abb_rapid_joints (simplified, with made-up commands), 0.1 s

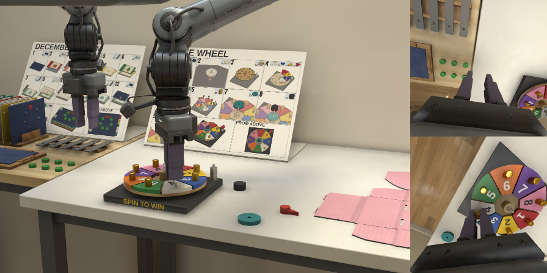R joints 76 8 -122 120 -66 -29 -114, 218 -48 71, 0 0 -100, 72 70 0, 13. L joints 90 51 -123 115 -60 -13 -31, 379 270 112, 0 0 -100, -2 -100 0, 29. Torso joints 597. Base. Camera -765 -542 421, 89 39 -24, 40 -92 -1
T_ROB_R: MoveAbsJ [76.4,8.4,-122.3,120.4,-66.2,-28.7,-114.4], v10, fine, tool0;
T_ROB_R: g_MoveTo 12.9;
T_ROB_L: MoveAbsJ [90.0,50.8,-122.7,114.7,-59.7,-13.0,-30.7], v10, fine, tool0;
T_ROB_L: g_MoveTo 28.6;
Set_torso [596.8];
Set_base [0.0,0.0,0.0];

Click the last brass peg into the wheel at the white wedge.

T_ROB_R: MoveAbsJ [76.1,8.5,-122.7,120.0,-65.8,-29.0,-114.9], v20, fine, tool0;
T_ROB_R: g_MoveTo 0.0;
Set_base [-0.1,0.1,0.0];
